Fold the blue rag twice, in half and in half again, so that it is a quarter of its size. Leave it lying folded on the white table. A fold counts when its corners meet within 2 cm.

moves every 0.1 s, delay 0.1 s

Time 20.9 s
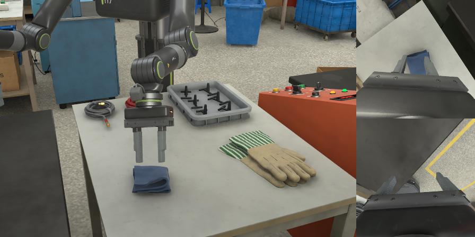C527 R336626536500600500410500543110e360588604 L478623435504586449403514517046e497576534

L499510498497478512500
L500509499497482509500
L501512501498489505500
L501514502
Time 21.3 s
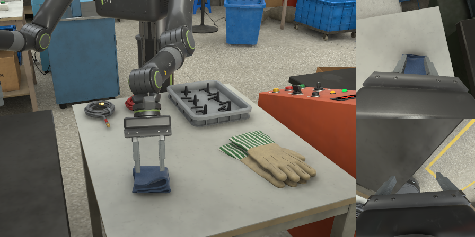C527 R336626536500600500410500543110e360588604 L478628433506585447401501490046e494575533

L500514502
L500513503
L500510503
L500506504
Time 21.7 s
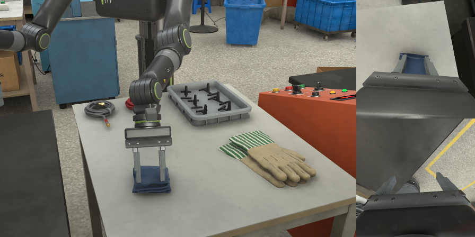C527 R336626536500600500410500543110e360588604 L478635433506585447401501490046e492573533

L500502504
hold
L500493504
L500485504
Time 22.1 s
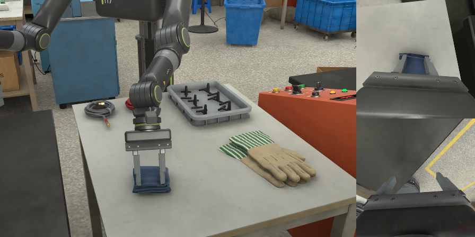C527 R336626536500600500410500543110e360588604 L478635433506585447401501490046e492573533

L501476504
L501468506500500500540
L499463510500500500540
L499463515500500500540
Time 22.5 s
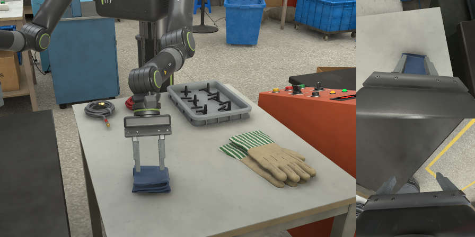C527 R336626536500600500410500543110e360588604 L477622435506585447401501490046e497577535

L499468519500500500540
L498475520500500500540
L498484516500500500538
L499491511
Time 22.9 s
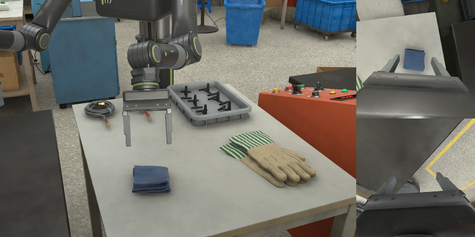C527 R336626536500600500410500543110e360588603 L477612443506585447401501490101e502582538

L499496506
hold
L500499502
hold
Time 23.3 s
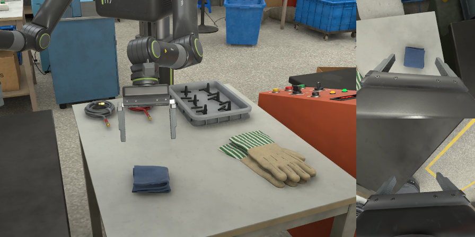C527 R336626536500600500410500543110e360588603 L477611444506585447401501490110e502583539

hold
hold
hold
hold
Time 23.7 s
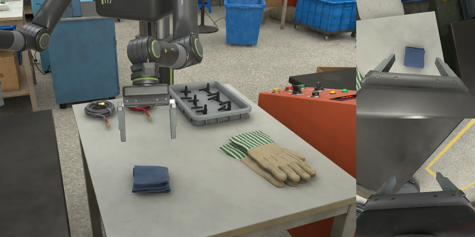C527 R336626536500600500410500543110e360588603 L477611444506585447401501490110e502583539

hold
hold
hold
hold
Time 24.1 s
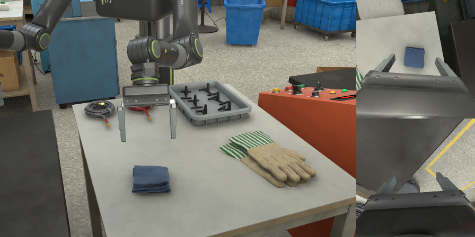C527 R336626536500600500410500543110e360588603 L477611444506585447401501490110e502583539

done
